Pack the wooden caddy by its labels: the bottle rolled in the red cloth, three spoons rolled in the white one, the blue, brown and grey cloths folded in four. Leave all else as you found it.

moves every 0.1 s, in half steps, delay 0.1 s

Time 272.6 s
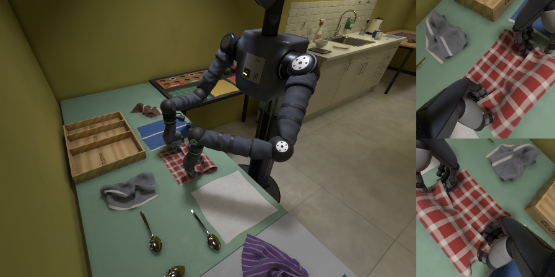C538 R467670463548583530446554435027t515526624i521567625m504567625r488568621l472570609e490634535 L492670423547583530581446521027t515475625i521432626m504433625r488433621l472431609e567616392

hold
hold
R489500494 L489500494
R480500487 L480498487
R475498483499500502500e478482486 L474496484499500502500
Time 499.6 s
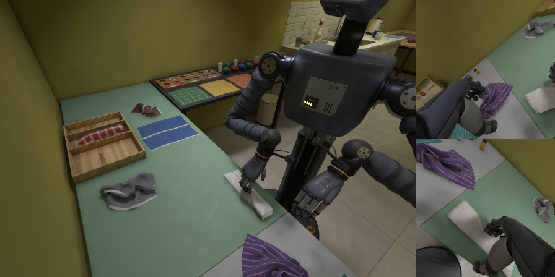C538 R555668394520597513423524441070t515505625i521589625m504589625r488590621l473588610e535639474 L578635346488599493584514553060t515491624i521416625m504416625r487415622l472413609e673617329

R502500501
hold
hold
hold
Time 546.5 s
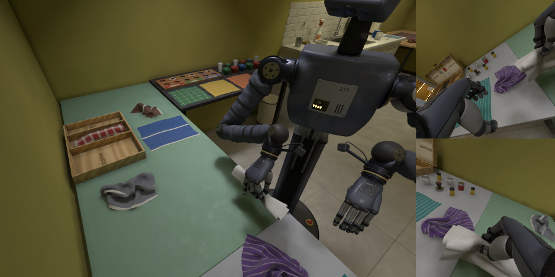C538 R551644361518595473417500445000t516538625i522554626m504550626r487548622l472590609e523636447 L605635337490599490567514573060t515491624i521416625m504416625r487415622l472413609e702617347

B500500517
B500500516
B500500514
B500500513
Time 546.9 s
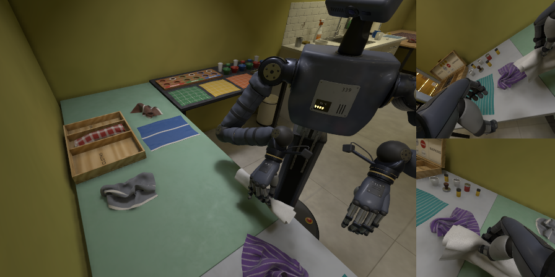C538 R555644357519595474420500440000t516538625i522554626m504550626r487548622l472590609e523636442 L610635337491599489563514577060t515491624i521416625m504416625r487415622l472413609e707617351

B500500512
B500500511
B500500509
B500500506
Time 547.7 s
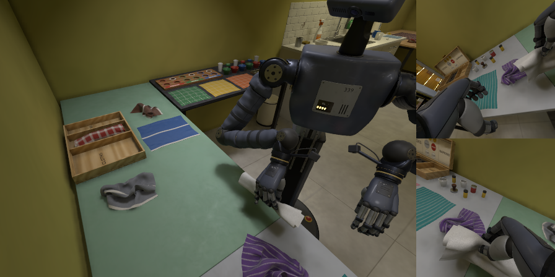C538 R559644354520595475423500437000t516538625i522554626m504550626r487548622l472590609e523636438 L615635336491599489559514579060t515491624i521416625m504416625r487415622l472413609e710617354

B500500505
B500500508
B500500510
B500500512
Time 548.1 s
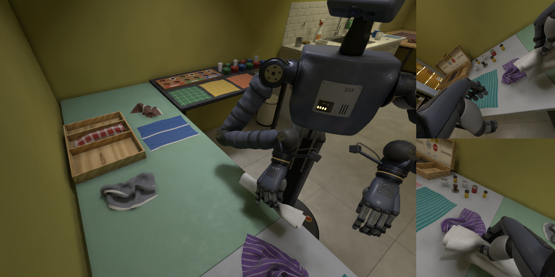C538 R561644353521595475424500435000t516538625i522554626m504550626r487548622l472590609e523636436 L616635336492599489558514580060t515491624i521416625m504416625r487415622l472413609e712617356

B500500513
B500500514
B500500515
B500500517
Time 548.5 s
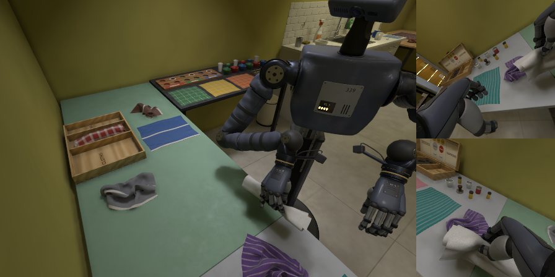C538 R565644350522595476427500432000t516538625i522554626m504550626r487548622l472590609e524636432 L621635336492599489554514583060t515491624i521416625m504416625r487415622l472413609e716617360

B500500517
B500500517
B500500516
B500500516
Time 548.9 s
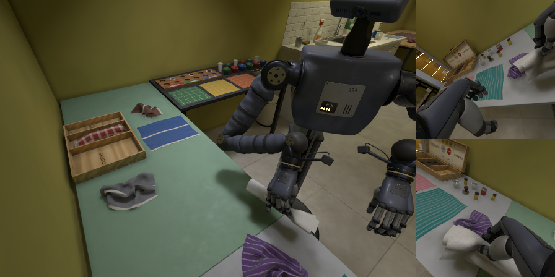C538 R569644347523595477430500429000t516538625i522554626m504550626r487548622l472590609e524636426 L626635336493599488550514585060t515491624i521416625m504416625r487415622l472413609e720617365

B500500515
B500500514
B500500512
B500500511
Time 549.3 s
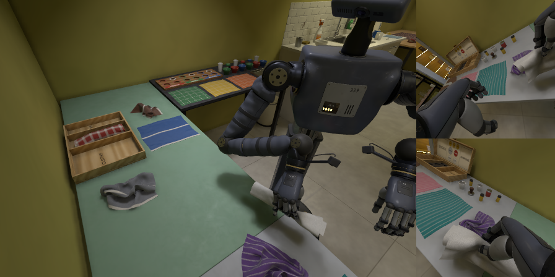C538 R574644345524595479434500425000t516538625i522554626m504550626r487548622l472590609e525636422 L632635336493599488546514588060t515491624i521416625m504416625r487415622l472413609e723617369

B500500509
B500500507
B500500504
B500500502
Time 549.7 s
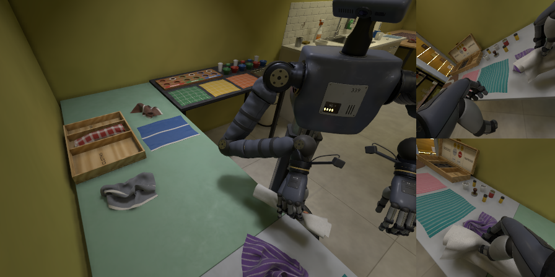C538 R576644344524595479435500424000t516538625i522554626m504550626r487548622l472590609e526636420 L634635336493599488544514589060t515491624i521416625m504416625r487415622l472413609e724617371

B500500501
B500500502
B500500505
B500500507
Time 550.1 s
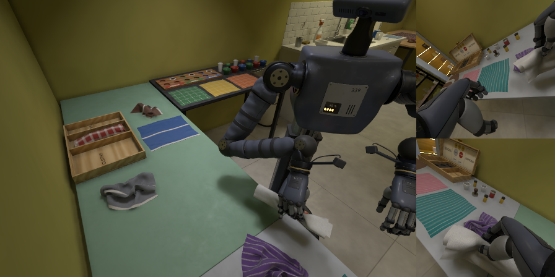C538 R577644343525595479436500423000t516538625i522554626m504550626r487548622l472590609e526636419 L635635336494599488543514589060t515491624i521416625m504416625r487415622l472413609e725617372

B500500509
B500500511
B500500513
B500500514
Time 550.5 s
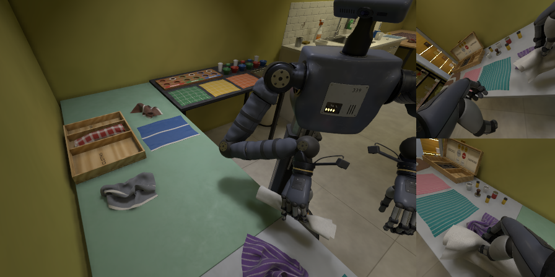C538 R580644342525595480438500421000t517538625i522554626m504550626r487548622l472590609e526636416 L638635337494599487540514590060t515491624i521416625m504416625r487415622l472413609e727617375

B500500515
B500500516
B500500517
B500500517
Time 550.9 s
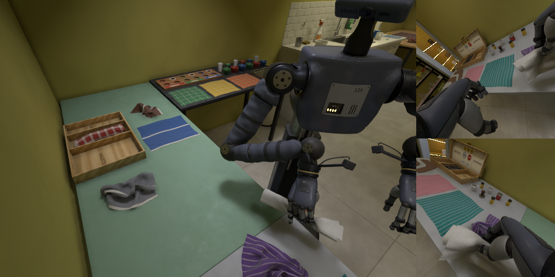C538 R584644340526595481442500419000t517538625i522554626m504550626r487548622l472590609e528636411 L642635337494599487536514592060t515491624i521416625m504416625r487415622l472413609e730617381

B500500516
B500500516
B500500516
B500500514
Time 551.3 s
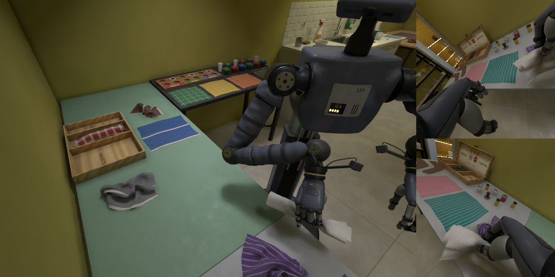C538 R589644338527595483446500416000t517538625i522554626m504550626r487548622l472590609e529636406 L648635338495599487532514594060t515491624i521416625m504416625r487415622l472413609e733617386

B500500513
B500500511
B500500510
B500500508
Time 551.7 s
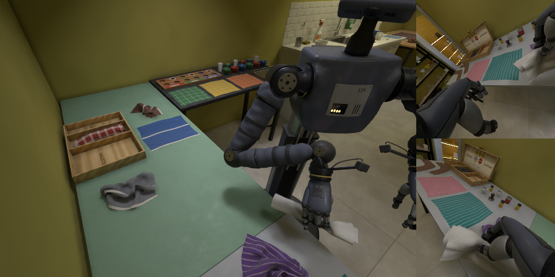C538 R594644337528595484450500414000t516538625i522554626m504550626r487548622l472590609e531636403 L652635339496599487528514595060t515491624i521416625m504416625r487415622l472413609e735617390

B500500506
hold
B500500503
B500500514
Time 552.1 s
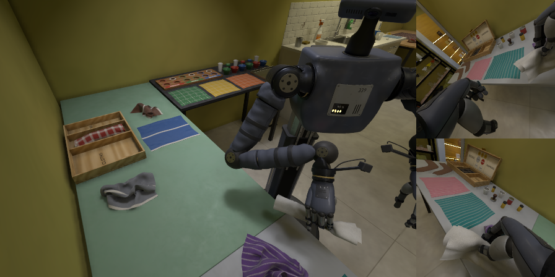C538 R595644336528595484451500413000t516538625i522554626m504550626r487548622l472590609e531636402 L653635340496599487526514595060t515491624i521416625m504416625r487415622l472413609e736617391

B500500532
B500500546
R504498500 L504500500 B500500548
B500500538
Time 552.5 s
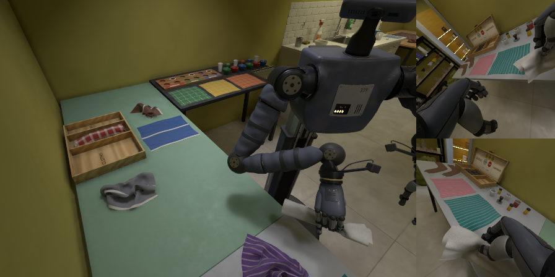C538 R606644334530595487460500408000t516538625i522554626m504550626r487548622l472590609e537636391 L664635343497599486517514598060t515491624i521416625m504416625r487415622l472413609e741617405

B500500520
hold
R496500500 L496498500 B500500500
B500500501
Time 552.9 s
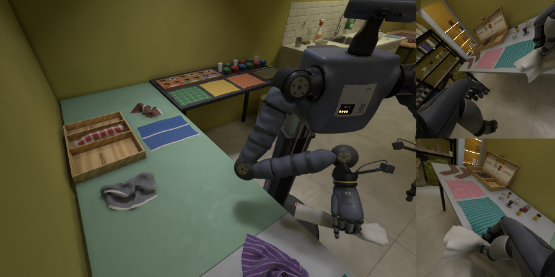C538 R612644333530595489465500406000t516538625i522554626m504550626r487548621l472590609e539636388 L669635346498599486511514598060t515491624i521416625m504416625r487415622l472413609e742617410

B500500503
B500500504
B500500506
B500500507
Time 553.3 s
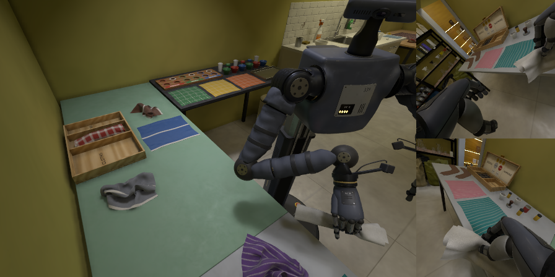C538 R613644333530595489466500406000t516538625i522554626m504550626r487548621l472590609e539636387 L670635346498599486510514598060t515491624i521416625m504416625r487415622l472413609e743617411

B500500507
B500500508
B500500509
B500500510
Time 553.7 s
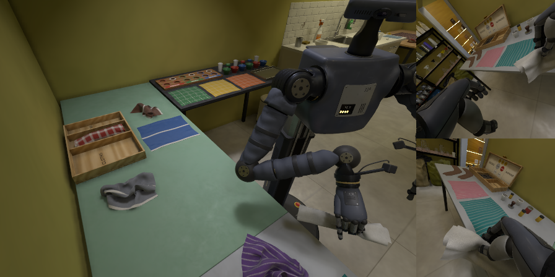C538 R616644333531595490468500405000t516538625i522554626m504550626r487548621l472590609e541636385 L672635347499599486508514599060t515491624i521416625m504416625r487415622l472413609e743617414

B500500511
B500500512
B500500512
B500500513
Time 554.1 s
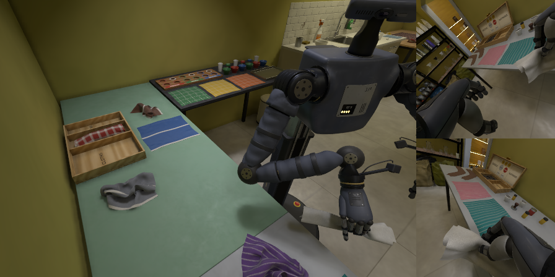C538 R619644333531595491471500404000t516538625i522554626m504550626r487548621l472590609e543636382 L675635349499599486504514599060t515491624i521416625m504416625r487415622l472413609e744617418

B500500514
B500500514
B500500515
B500500516
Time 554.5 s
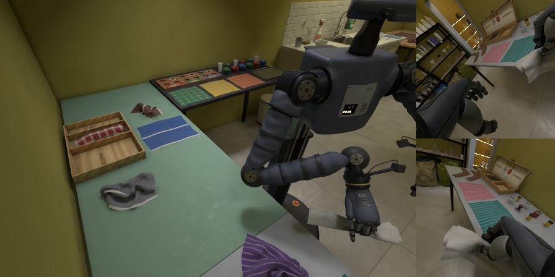C538 R624644333531595492475500403000t516538625i522554626m504550626r487548621l472590609e545636378 L679635351500599486500514599060t515491624i521416625m504416625r487415622l472413609e745617423

B500500516
B500500516
B500500516
B500500517
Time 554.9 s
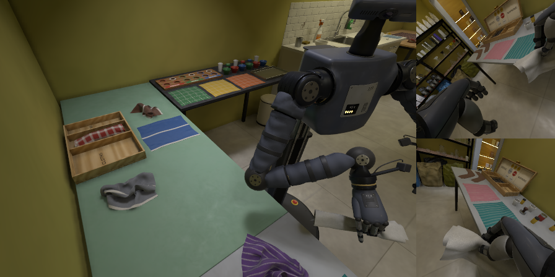C538 R629644333532595494480500402000t516538625i522554626m504550626r487548621l472590609e549636374 L683635354500599486495514599060t515491624i521416625m504416625r487415622l472413609e746617430

B500500517
B500500518
B500500518
B500500518
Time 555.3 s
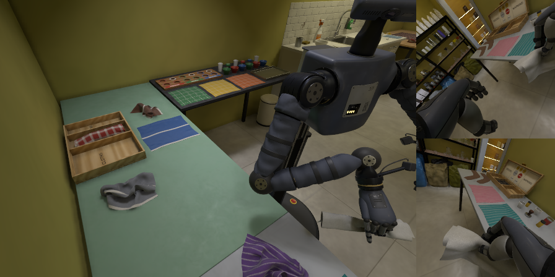C538 R635644333532595495486500401000t516538625i522554626m504550626r487548621l472590609e552636370 L688635357501599486490514599060t515491624i521416625m504416625r487415622l472413609e746617436

B500500517
B500500518
B500500518
B500500517
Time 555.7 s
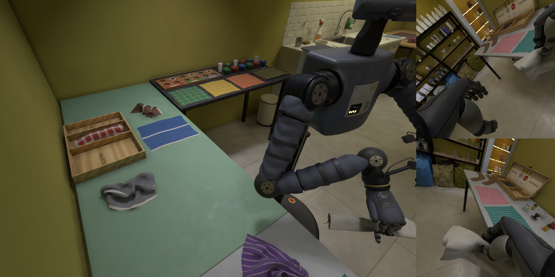C538 R642644334532595497492500400000t516538625i522554626m504550626r487548621l472590609e556636366 L693635362502599486484514598060t515491624i521416625m504416625r487415622l472413609e746617443

B500500517
B500500517
B500500517
B500500516
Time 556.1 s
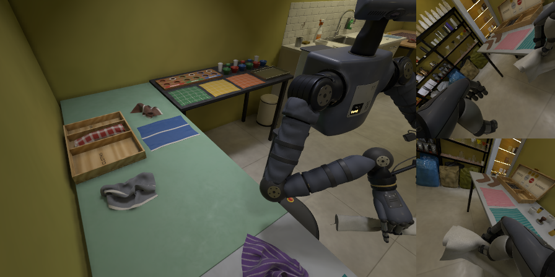C538 R647644335532595499496500400000t516538625i522554626m504550626r487548621l472590609e560636363 L697635365503599486479514597060t515491624i521416625m504416625r487415622l472413609e746617449

B500500516
B500500515
B500500514
B500500514
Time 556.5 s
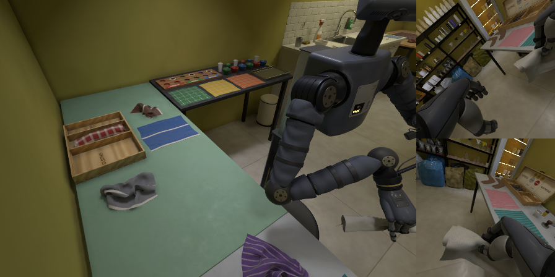C538 R652644336532595500501500400000t516538625i522553626m504550626r487548621l472590609e564636360 L700635368503599486475514596060t515491624i521416625m504416625r487415622l472413609e745617455

B500500514
B500500513
B500500512
B500500511
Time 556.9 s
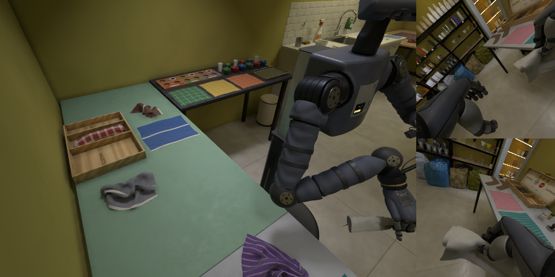C538 R656644337532595502505500400000t516538625i522553626m504550626r487548621l472590609e567636358 L703635372504599487471514595060t515491624i521416625m504416625r487415622l472413609e745617460

B500500510
B500500509
B500500509
B500500508
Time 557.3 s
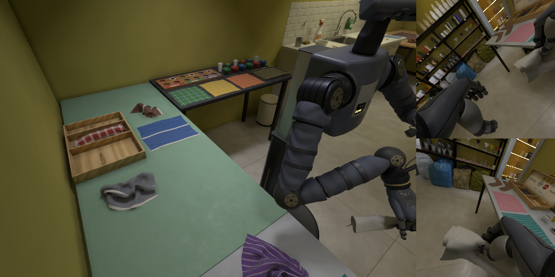C538 R659644338532595503508500400000t516538625i522553626m504550626r487548621l472590609e570636356 L705635374504599487468514594060t515491624i521416625m504416625r487415622l472413609e744617464

B500500507
B500500506
B500500505
B500500503
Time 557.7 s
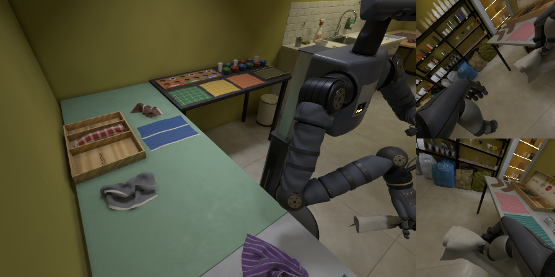C538 R661644339532595503510500401000t517538625i522553626m504550626r487548621l472590609e571636355 L707635376504599487466514593060t515491624i521416625m504416625r487415622l472413609e744617466

B500500502
B500500502
hold
B500500502
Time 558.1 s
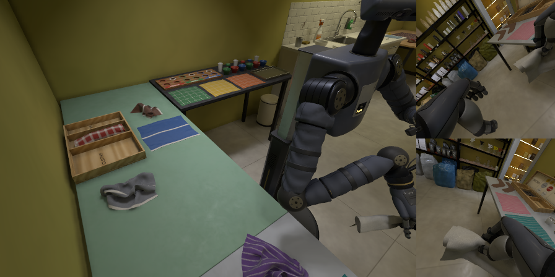C538 R662644339532595504511500401000t516538625i522553626m504550626r487548621l472590609e572636355 L707635376505599487465514593060t515491624i521416625m504416625r487415622l472413609e744617467

B500500505
B500500509
B500500512
B500500514
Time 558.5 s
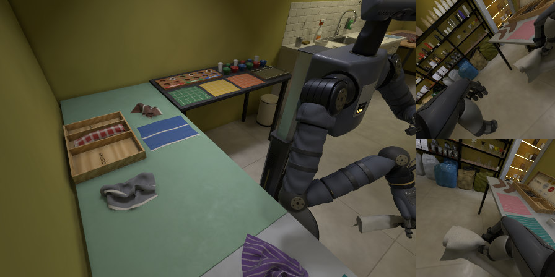C538 R664644340532595504514500401000t516538625i522553626m504550626r487548621l472590609e574636354 L709635378505599487463514592060t515491624i521416625m504416625r487415622l472413609e743617469

B500500515
B500500515
R498498499 B500500514
B500500511
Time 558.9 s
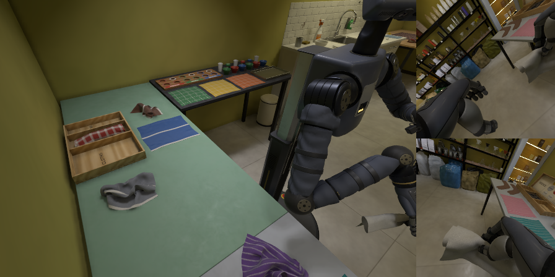C538 R668644342532595506518500402000t516538625i522553626m504550626r487548621l472590609e578636351 L711635382505599487459514590060t515491624i521416625m504416625r487415622l472413609e741617475

B500500508
hold
B498500501
B492500500
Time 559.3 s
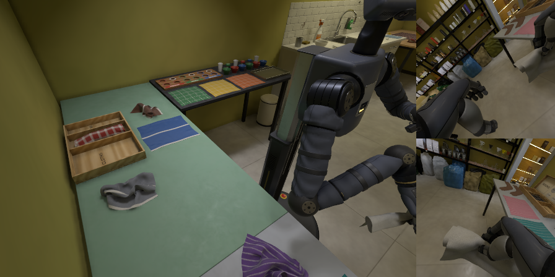C538 R670644343532595506520500402000t517538625i522553626m504550626r487548621l472590609e579636351 L712635384506599487458514589060t515491624i521416625m504416625r487415622l472413609e741617477

B483500499
B474500499
B467500499
B460500500
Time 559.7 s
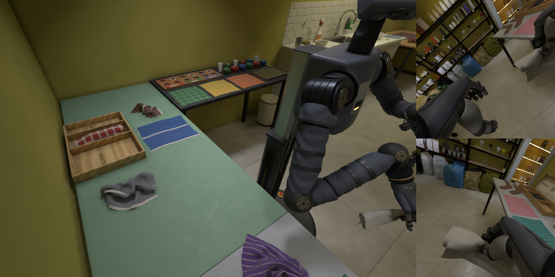C538 R665644349531595506520500402000t516538625i522553626m504550626r487548621l472590609e572636359 L707635390505599487458514590060t515491624i521416625m504416625r487415622l472413609e734617485

B453500499
B447500499
B442500499
B437500500
